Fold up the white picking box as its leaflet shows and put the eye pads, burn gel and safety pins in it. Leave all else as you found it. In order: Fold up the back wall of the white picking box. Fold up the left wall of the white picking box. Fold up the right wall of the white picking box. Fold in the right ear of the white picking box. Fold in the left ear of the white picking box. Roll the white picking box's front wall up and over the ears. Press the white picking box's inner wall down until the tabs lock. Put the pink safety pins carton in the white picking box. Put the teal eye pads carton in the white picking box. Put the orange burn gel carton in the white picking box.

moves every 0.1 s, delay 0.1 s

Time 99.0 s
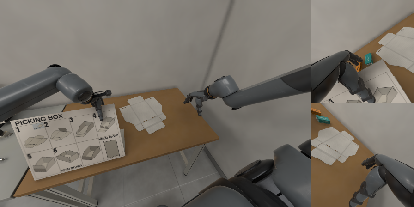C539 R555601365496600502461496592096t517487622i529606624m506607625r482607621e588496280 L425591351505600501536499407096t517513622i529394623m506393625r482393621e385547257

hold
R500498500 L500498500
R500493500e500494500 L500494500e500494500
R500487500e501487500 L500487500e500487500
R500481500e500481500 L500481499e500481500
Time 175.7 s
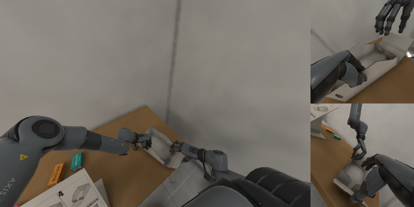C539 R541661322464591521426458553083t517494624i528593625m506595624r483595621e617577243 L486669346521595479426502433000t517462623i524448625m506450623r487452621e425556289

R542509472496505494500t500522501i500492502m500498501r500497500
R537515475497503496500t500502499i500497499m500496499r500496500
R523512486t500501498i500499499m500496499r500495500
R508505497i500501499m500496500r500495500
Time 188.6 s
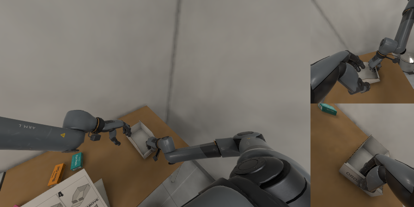C539 R491678342493600503431493572004t517535623i524556625m506555624r487555621e589594307 L456613327525595483440501420043t517483623i526424625m506424624r485423621e406501257

R484501504500503500500 L488493493e484502483
R485501504500503500500 L489493494499498500500e476510480
R484501503500503500500 L488493493500498500500e476512480
R483501503500503501500 L486493492500498500500e478512479
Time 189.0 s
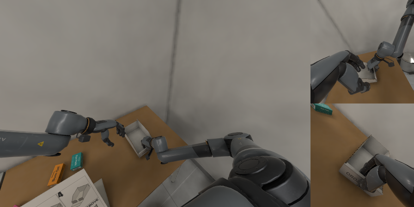C539 R484678343494600503434494575004t517535623i524556625m506555624r487555621e583598308 L450609324525596484442501418043t517483623i526424625m506424624r485423621e396505248

R475500505500504501500 L479490488500496500500e477512471
R467499509501506500500 L471488483499495499500e476512461
R459499510501507500500 L465487479499494499500e477513453
R453499510500508500500 L460486477499493500500e480516446
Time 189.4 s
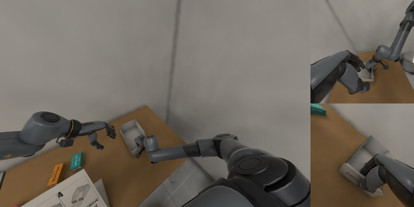C539 R470678345493600504441493580004t517535623i524556625m506555624r487555621e570604310 L439604316526595486449501414043t517483623i526424625m506424624r485423621e386510231

R452499510500508500500 L458488475499493500500e484520444
R454500511501508500500 L458491473499493500500e488524443
R460500510501507500500 L459491473499493500500e493528443
R469500507500505500500 L459491473499493500500e498533444
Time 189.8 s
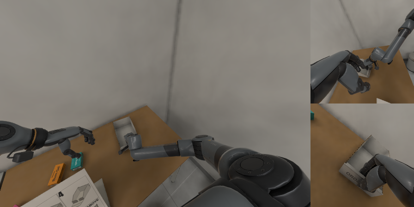C539 R450678350495600505450493587004t517535623i524556625m506555624r487555621e549607311 L421600305528595489459502409043t517483623i526424625m506424624r485423621e382521206

R479500505500504501500 L458491473499493500500
R488500503 L457491473499493500500
R494501501501501500500t501510497i500494498m500497498r500499500 L467493480499495500500
Rt500499500i500499500m500499500r500501500 L485496491499498501500
